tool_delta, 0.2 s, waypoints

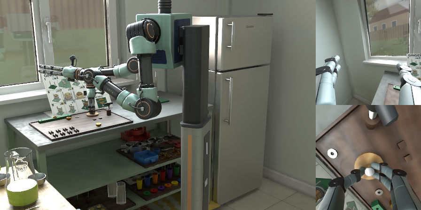R -420 610 2168, 0 100 0, 12 0 -99, 11, tips 0 -14 145, 12 14 146, -12 14 146. L -520 276 1739, -91 -8 41, 39 18 90, 126, tips 0 75 145, 12 -74 147, -12 -74 147. Base. Camera 650, 0 26 97, 100 1 0

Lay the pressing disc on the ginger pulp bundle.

R503497480500500500489t500521490i500483493m500482493 L500500500500500500500
